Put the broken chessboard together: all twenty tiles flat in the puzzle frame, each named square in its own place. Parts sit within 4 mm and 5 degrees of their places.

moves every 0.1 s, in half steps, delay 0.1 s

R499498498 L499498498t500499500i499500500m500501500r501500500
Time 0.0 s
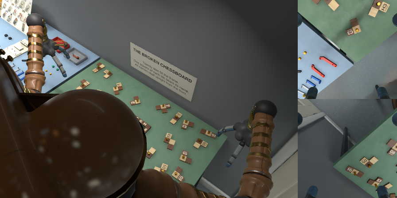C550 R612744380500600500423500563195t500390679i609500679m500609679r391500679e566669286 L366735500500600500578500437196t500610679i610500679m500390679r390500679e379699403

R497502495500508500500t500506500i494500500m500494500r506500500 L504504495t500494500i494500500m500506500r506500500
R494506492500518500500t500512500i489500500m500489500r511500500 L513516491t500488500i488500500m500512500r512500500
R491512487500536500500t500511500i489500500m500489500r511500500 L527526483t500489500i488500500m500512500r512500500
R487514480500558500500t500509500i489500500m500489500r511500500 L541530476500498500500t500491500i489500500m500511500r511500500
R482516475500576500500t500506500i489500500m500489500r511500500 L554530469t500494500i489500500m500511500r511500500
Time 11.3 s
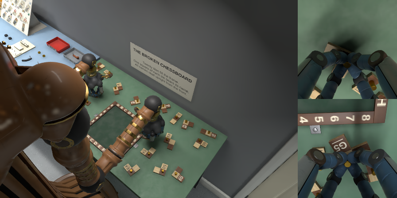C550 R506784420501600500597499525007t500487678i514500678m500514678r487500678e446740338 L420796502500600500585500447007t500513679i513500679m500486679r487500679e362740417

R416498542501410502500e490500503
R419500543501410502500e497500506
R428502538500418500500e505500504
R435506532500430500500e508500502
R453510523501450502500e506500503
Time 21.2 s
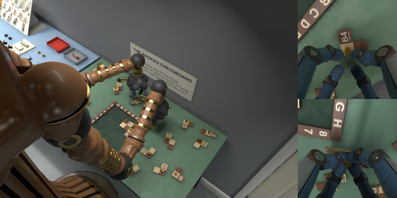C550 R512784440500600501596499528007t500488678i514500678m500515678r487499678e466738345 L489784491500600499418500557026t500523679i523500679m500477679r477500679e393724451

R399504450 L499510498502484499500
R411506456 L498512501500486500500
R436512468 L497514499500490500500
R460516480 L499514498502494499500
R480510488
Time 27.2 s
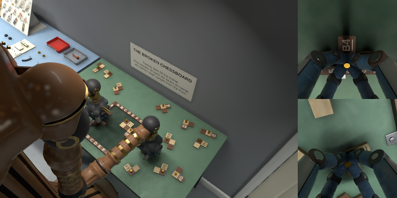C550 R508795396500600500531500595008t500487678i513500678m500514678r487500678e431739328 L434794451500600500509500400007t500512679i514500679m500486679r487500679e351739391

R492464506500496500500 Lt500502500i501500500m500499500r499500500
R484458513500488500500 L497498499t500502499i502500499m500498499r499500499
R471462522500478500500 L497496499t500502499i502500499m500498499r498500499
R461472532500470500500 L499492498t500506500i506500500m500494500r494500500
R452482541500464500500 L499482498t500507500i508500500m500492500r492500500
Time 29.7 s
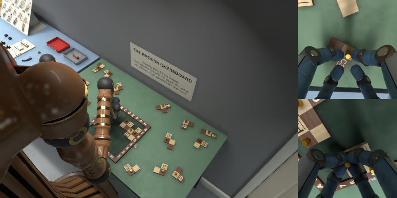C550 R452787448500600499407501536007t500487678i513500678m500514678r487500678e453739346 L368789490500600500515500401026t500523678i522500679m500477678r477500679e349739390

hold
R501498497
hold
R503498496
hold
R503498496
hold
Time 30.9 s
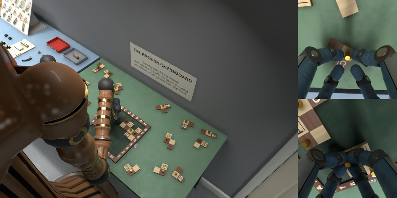C550 R452790447500600500406500535007t500487678i513500678m500514678r487500678e452739345 L368792490500600500516500401021t500520679i520500679m500479679r480500679e348739389

R499518498 L501522497t500494499i494500499m500506499r506500499
R498514496 L499514498t500494500i494500500m500506500r506500500
R498512496 L499506498t500495500i494500500m500505500r506500500
R498508496 L501502497t500499499i498500499m500501499r502500499
R496506497 Lt500496497i492500495m500508495r508500495
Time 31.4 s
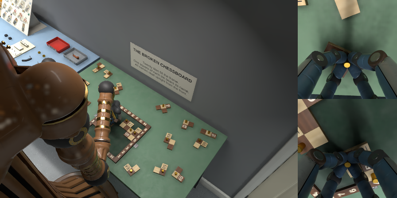C550 R452794447500600499406500535007t500487678i513500678m500514678r487500678e452740344 L368795490500600500516500401011t500514680i515500680m500484680r485500680e348739389

R499504498 Lt500491494i486500490m500515490r515500490
Lt500488493i482500488m500518489r518500488
hold
Lt500490494i483500490r516499490
Rt500507496i488500493m500488493r512501493
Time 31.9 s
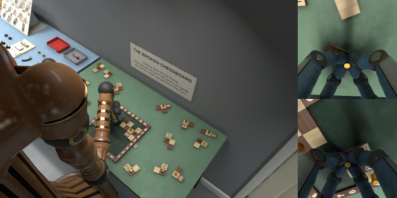C550 R452794447500600500406500535007t500487678i513500678m500514678r487500678e452740344 L368796490500600500516500401008t500513678i513500678m500486678r487500678e348739388

Rt500503499i496500498m500496498r504500498 L499486498
R499498498t500499500i501500500m500501500r499500500 L501474497
Rt500499500i501500500m500501500r499500500 L507464492500506500500
R501496497t500498500i502500500m500502500r498500500 L514458488500516500500
Rt500498500i502500500m500502500r498500500 L524462481500528500500
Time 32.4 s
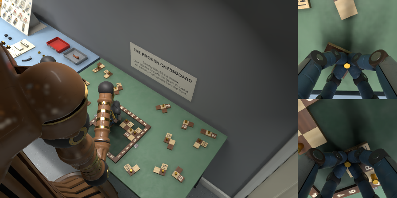C550 R452794447500600500406500535012t500485678i515500678m500516678r485500678e452740344 L369789489500600500511500401008t500513678i513500678m500486678r487500678e348739389

R501492497t500494500i506500500m500506500r494500500 L535472472500540500500
R499480498t500493500i507500500m500506500r493500500 L543482466500550500500
R503470496m500504500r495500500 L547488461499556498500
R515466494 L549494460499558498500
R534468491m500501501 L552498461500558500500
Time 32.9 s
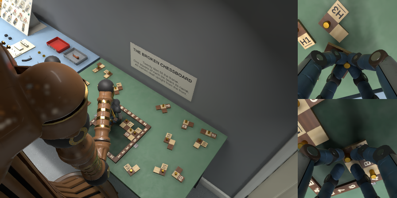C550 R453788447500600500406500535025t500478678i522500678m500522678r478500678e452740345 L381784480500600500463500407008t500513678i513500678m500486678r487500678e344738385

R562474485500504500500t500500501 L551500459500558500500
R589480480500506500500 L549498460500558500500
R611488475500506500500r499500501 L550498462500558500500
R624496473500506500500 L552498461500558500500
R627500471500508500500 L551498459497558499500
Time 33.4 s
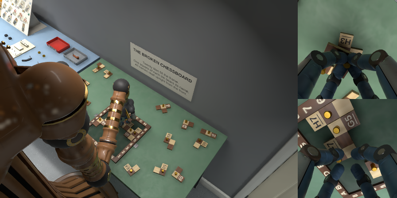C550 R478784441499600500408499539026t500478679i523500679m500523679r477500679e454740343 L395784470500600501419500441008t500513678i513500678m500486678r487500678e339737385

R629500470499508498500 L549498460497558499500
R630498472499506498500 L550498462500558500500i484499490
R628498473499506498500 L550498462500558500500
R627498471501508497500e550492510 L549500460499558498500
R628498473501508497500 L549500460499558498500
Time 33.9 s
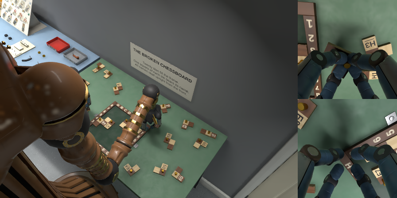C550 R513784434499600500411499545026t500478679i523500679m500523679r477500679e464738346 L409784459500600500400500494008t500513678i513500678m500486678r487500678e336737388

R635498469499508498500 L549498460499558498500
R632498471500508500500 L550498462499558498500
R628498473502508499500 L550500462500558500500
R627498471501508497500 L547500461500558500500
R625500472501506497500 L548498463499558498500
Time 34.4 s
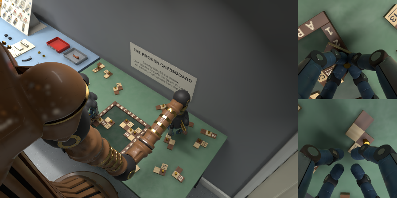C550 R550784426499600500414499551026t500478679i523500679m500523679r477500679e482734349 L423784448499600500413499549008t500513678i513500678m500486678r487500678e338738394

R624504473501506497500 L548498463499556498500
R614508476501508497500 L543502466499550498500
R595510479501506497500 L537504471499544498500
R567512485501504497500 L525510478499532498500
R540512490 L513514486500520500500
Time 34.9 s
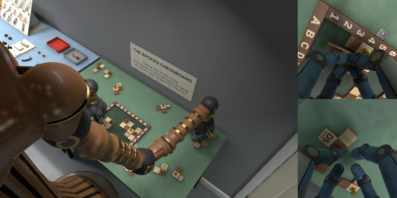C550 R579788419499600500417499556026t500478679i523500679m500523679r477500679e500726353 L434786440499600499442500582008t500513678i513500678m500486678r487500678e342739398

R516506496 L503508494
R502500499 L499502498499502498500
hold
hold
hold
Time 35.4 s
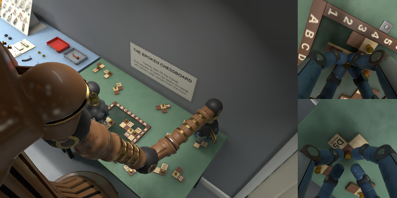C550 R582789419500600500417500556026t500478679i523500679m500523679r477500679e501725353 L435787439500600499446500584008t500513678i513500678m500486678r487500678e342739399

hold
R494498501
L496500502
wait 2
Li484498491m501517490r516498490
hold
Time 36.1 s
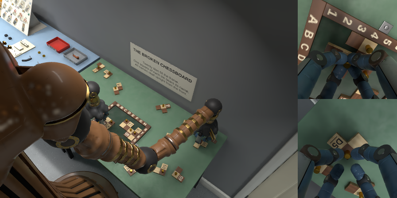C550 R581789419500600500417500556026t500478679i523500679m500523679r477500679e500725353 L435787439500600499446501584008t500513678i513500678m500486678r487500678e342739399

R496504502t500506500i496500501m500494500r506500500 L497506499
R496516502 L496518500502500499500
R497524499t500506499i495500500m500494499r506500499 L496522502
R497524499t500506499i493500499m500493499r507500499 L497520499
R497520499500502500500t500505500m500494500r506500500 L497516499500500500500
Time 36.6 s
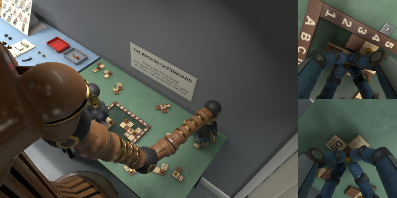C550 R581794419500600500417500556012t500485679i518500679m500517679r483500679e500725353 L435792440500600500446500584008t500513678i513500678m500486678r487500678e341739398

R497510499t500501500i494500500m500499500r505500500 L497514504
R497504499t500502498i497500498m500496497r503500498 L498510505
Rt500506496i491501494m500489493r509500494 L497508504
Rt500511494i485501490m500482490r515500490 L496506502
Rt500512493i483501489m500481489r517500489
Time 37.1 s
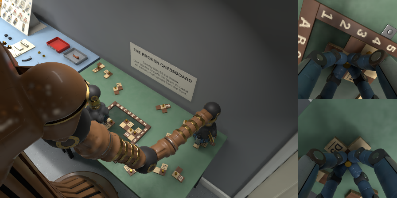C550 R581796419500600500418500557008t500487678i515499678m500515678r487500678e500725353 L435795441500600500446500584008t500513678i513500678m500486678r487500678e341739398

Ri484501490 L497500499
Rm500483490
Rt500510494r515501491
R497490499 Lt500495497i492499496m500509495r508499496
R497480499 L497498499t500499500i499500500m500501500r501500500
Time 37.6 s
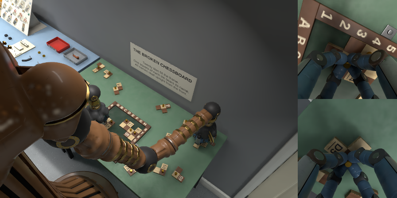C550 R581795419500600500418500557007t500487678i514499678m500514678r487500678e500725353 L435795441500600500446500584008t500513678i513500678m500486678r487500678e341739398

R489468501500502500500 Lt500501500i501500500m500499500r499500500
R476458506500508500500 L497498499t500502500i502500500m500498500r498500500
R454458511500518500500 L497496499t500502499i502500499m500498499r498500499
R430466517498528501500 Lt500502499i503500499m500497499r497500499
R406478523498536501500 L497488499t500506500i507500500m500494500r493500500
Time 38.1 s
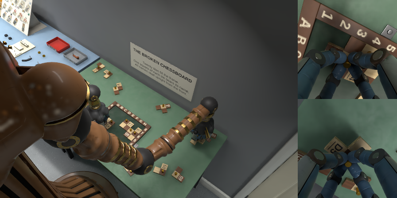C550 R572786422500600501426500567007t500487678i514500678m500514678r487500678e494729352 L435794440500600500446500584014t500516678i516500678m500483678r484500678e341739398

R390486527498542501500 L497474499t500506501
R379492528498546501500 L496466505t500505501
R379496528498548501500 L490466512500498500500r498500501
R379500528501546502500 L484472525
R379500528501546502500 L478476539500496500500
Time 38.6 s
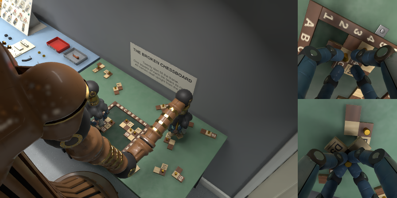C550 R541784430501600501461500592007t500488678i514500678m500514678r487500678e475735350 L433786443500600500445500584025t500522679i522500678m500477678r477500679e341739399

R379500528499548503500 L469484553
R380500530499548503500 L462492561500496500500
R380500530498546501500 L459498564500494500500
R381500527498546501500 L459500567501494502500
R380500525501546502500 L460500566501494502500
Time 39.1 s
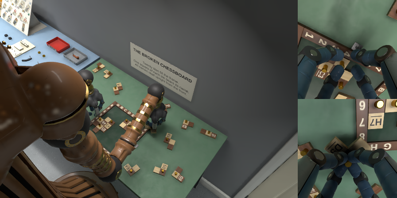C550 R508784438501600499506501600007t500488678i514500678m500514678r487500678e462738347 L423784460500600500441500581025t500522679i523500678m500477678r477500679e343739400

R381498527501546502500 L459498564
R383498526501546502500 L459500564502496499500
R383498528501548502500 L459506564502494499500
R389502525501544502500 L462510561501494502500
R401504523501538502500 L468510555501494502500
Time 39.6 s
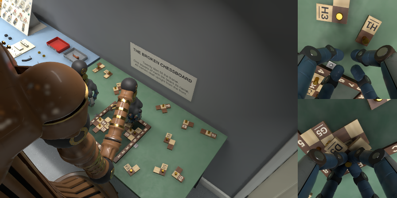C550 R475784446501600500548500588007t500488678i514500678m500514678r487500678e455739347 L412786479500600499437501578025t500522679i523500678m500477678r477500679e346740403

R423508518501532502500i484501491m501482490 L475512543
R449512511501522502500 L483514527503498501500
R472512503501512502500 L489512513
R490504498
hold
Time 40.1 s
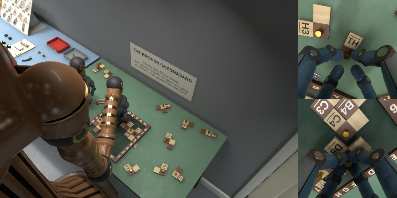C550 R463787449501600499563500577007t500487678i514499678m500514678r487500678e454739348 L408789486500600500436500577025t500522679i523500678m500477678r477500679e348740404

R501498497 L501498497
hold
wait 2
R503500496 L503498496
L502498495
hold
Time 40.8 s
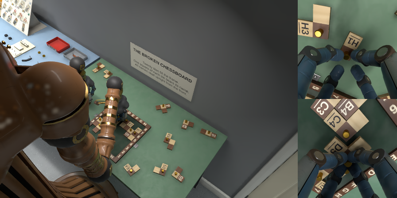C550 R463787449500600500563500578007t500487678i514499678m500514678r487500678e454739348 L409789486500600500436500577025t500522679i523500678m500477678r477500679e348740404

hold
hold
R501510497 L501512497t500495500i496500500m500504500r505500500
R501524497501502502500 L501526497500498500500
R501524497 L501528497i496500500m500504500r505500500
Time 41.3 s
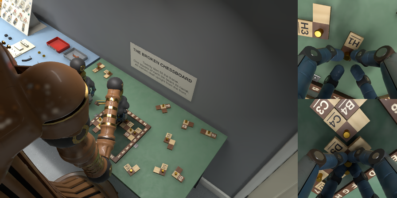C550 R463790449500600500564500577007t500487678i514499678m500514678r487500678e454739347 L409792486499600500435500576020t500519679i520500679m500480679r480500679e347740404

R500518496 L499522498t500495500i495500500m500504500r506500499
R498514496 L499514498m500504500r506500499
R497510495 L501506497t500495500i495500500m500504500r505500500
R497508495500502500500 Lt500495500i495500500m500505500r505500500
R498508496 L499500498t500498499i496500498m500504498r503500498
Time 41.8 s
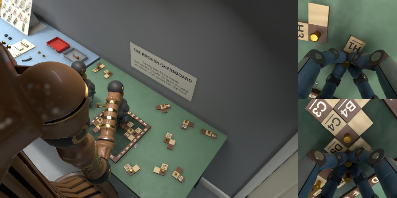C550 R463794448499600500564501577007t500487678i514499678m500514678r487500678e453739346 L409796486500600500435500576011t500513679i516500680m500483680r486500680e347740403

L499500498t500494495i489500493m500511493r510500493
Lt500490492i483500489m500517489r516500489
Lt500489493r517500490
Lm501515491r515499491
Rt500508496i488501493m501486492r511502493 L501496497
Rt500503499i496500498m500495498r504501498 L501486497
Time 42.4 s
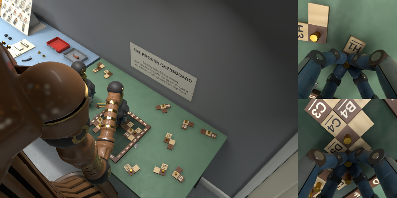C550 R463794448500600500564500576007t500487678i514499678m500514678r487500678e453739346 L409796486500600500435500576008t500512678i514500678m499485678r487500678e347740403

R501498497t500499500i501500500m500501500r499500500 L499474498
Rt500499500i501500500r499500500 L499464498500496500500
R501496497t500498500i502500500m500502500r498500500 L499458498500490500500
Rt500498499i502500499m500502499r498500499 L501462497500480500500
R499492498t500494500i506500500m500506500r494500500 L502472495500472500500
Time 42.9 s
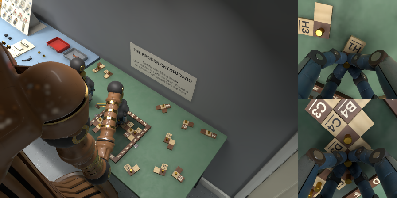C550 R463794448499600500564500576012t500485679i517499679m500516679r485500678e453739346 L409787486500600500431500572008t500512678i514500678m499485678r487500678e348740404

R499480498t500493500i506501500m500508500r493500500 L509482486500464500500
R501470497i504501501m500506501r494500501 L519490472500460500500
R512466493500496500500 L536494449500460500500
R529468487500492500500i501500500 L552496427500460500500
R551472477500488500500 L565498409500460500500
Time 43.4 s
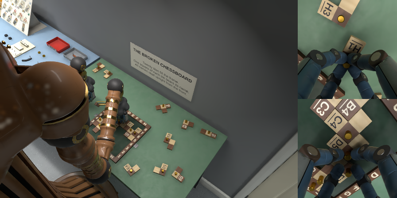C550 R465787448500600500563500578026t500477678i522500679m500523679r478500679e454739346 L415784477500600500410500543008t500512678i514500678m499485678r487500678e347740402

R572480469500482500500 L573500398498460501500
R591490463500478500500 L575500394497458499500
R603496459499476498500 L574498395499458498500
R606498457499474498500 L574498395499460498500
R606500457499474498500 L575500394499460498500
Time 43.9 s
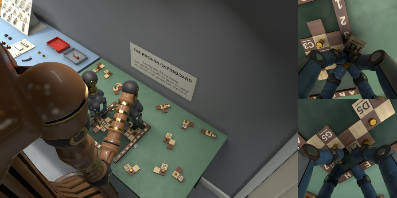C550 R488784438499600500546500589026t500477678i523500678m500523679r478500679e455740343 L434784450499600501400499505008t500512678i514500678m499485678r487500678e347740400

R606500457499474498500 L576500396497458499500
R605500458499474498500 L576498396497458499500
R605502458499474498500 L575498397499460498500
R603506459499474498500 L573500398499460498500
R594510464501476497500 L566502406496464497500
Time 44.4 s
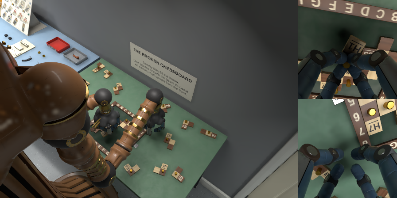C550 R517785426499600500522500598026t500477678i523500678m500523679r478500679e461739344 L455784421499600501406499466008t500512678i514500678m500485678r487500678e358740404

R579512470501480497500 L555504421496470497500
R556512477499486498500 L540510443499478498500
R533512485499492498500 L524514465499486498500
R512508493499496498500 L510508485
L501502497
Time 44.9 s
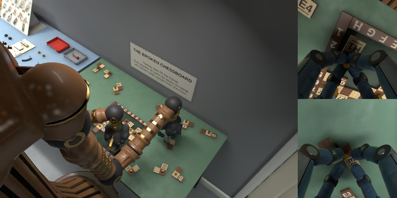C550 R534789420499600500508500600026t500477678i523500678m500523679r478500679e465738345 L467787404499600501416500446008t500512678i514500678m500485678r487500678e366740407

L498498501
R497498499 Lt500491495m502515491
hold
hold
hold
R496498502 L496500502
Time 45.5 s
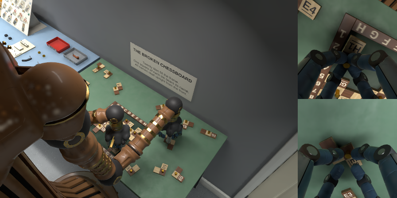C550 R534789420499600500508500600026t500477678i523500678m500523679r478500679e465738345 L467787404500600500416500446007t500512678i514500678m500485678r487500678e366740407

hold
L496498500500498500500
hold
hold
R497510499t500504500i496500500m500495500r505500500 L495512498
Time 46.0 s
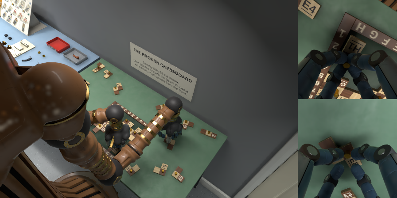C550 R534789420500600500508500600026t500477678i523500678m500523679r478500679e465738345 L467787404500600500416500445007t500512678i514500678m500485678r487500678e366740406

R497524499 L495524498
R497526499502500499500t500504500i496500500m500494500 L496524500
R497522499t500504500i495500500m500494499r505500500 L497518499
R497514499t500504500m500494499r505500500 L498514496
R497506499t500504500i495500500m500494500r505500500 L499512494
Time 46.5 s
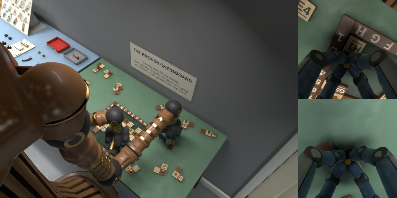C550 R534795420500600500508500600013t500484679i517500679m500516679r484500679e464739344 L466793404499600500416500445007t500512678i514500678m500485678r487500678e364740406

R497502499i495500500m500498500r506500500 L498508496i484499490
Rt500502499i496500498m500496498r504500498 L496506497
Rt500506496i490500494m500489493r510500493 L496504497499500498500
Rt500511493i484500489m500483489r516500489
Rt500511493i483500489m500483489r517500489 L497500499
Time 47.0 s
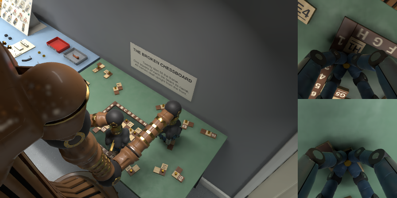C550 R534796420500600500508500600008t500486678i515500678m500513678r487500678e464739344 L467795403500600500416500445007t500512678i514500678m500485678r487500678e363740405

hold
Ri484500491 Lt500493496i488499493m502512493r512500493
R498486501 Lt500498499i496500498m501504498r504500498
R497474499 L497498499t500501500i501500500m500499500r499500500
R497462499500506500500 L497496499t500502500i501500500m500499500r499500500
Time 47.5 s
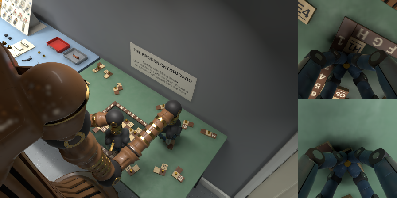C550 R534793420500600500508500600007t500486678i514500678m500513678r488499678e464739344 L467794403500600500416500445009t500513678i515500678m500484678r487500678e363740405

R497458499500512500500 Lt500502500i502500500m500498500r498500500
R498462501500522500500 L497496499t500502500i502500500m500498500r498500500
R498472501498532501500 L497492499t500506500i506500500m500494500r494500500
R497480499498540501500 L497480499t500507500i506500500m500493500r493500500
R498488501500546500500 L496470502
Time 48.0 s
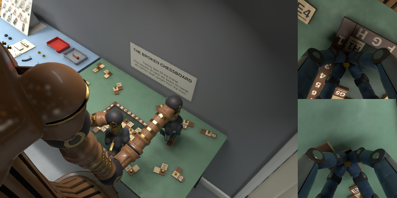C550 R534785420500600500532500595007t500486678i514500678m500513678r488499678e465738345 L466792403500600500416500445021t500519678i520500678m499479678r481500678e364740405

R497494499500548500500 L488466511500504500500t500503501m500498501r496500501
R497498499500548500500 L474468523500508500500
R497498499500548500500 L453474543500514500500
R496498500500546500500r515501491 L434480560501522502500
R484496508500546500500 L419488574501526502500
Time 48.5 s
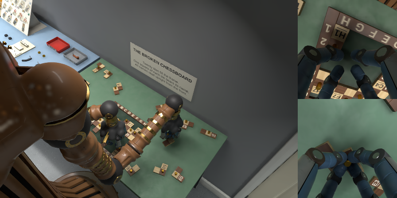C550 R534784420500600500571500570007t500486678i514500678m500513678r488499678e465738346 L457785412500600500411500455026t500522679i523500678m499477679r477500679e356740403

R467498520500548500500 L410496586501530502500
R444498534499548498500 L404500592501530502500
R422498550499546498500 L403502590503530501500
R404498562500546500500 L405502589503532501500
R393498568501548502500 L406500591501532502500
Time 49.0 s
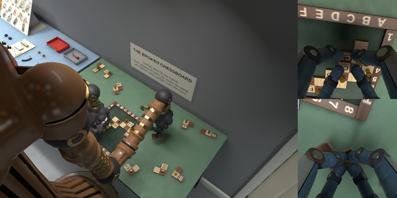C550 R517784431500600500595500532007t500486678i514500678m500513678r488500678e462738347 L432784437501600499401501483026t500522679i523500678m499477679r477500679e340739395

R388498571501548502500 L406500591501530502500
R388498571500548500500 L405502589503530501500
R388498571500548500500 L407504590503532501500
R390500570503546501500e506494533 L408508587502530504500
R400502564503542501500 L417510578501526502500
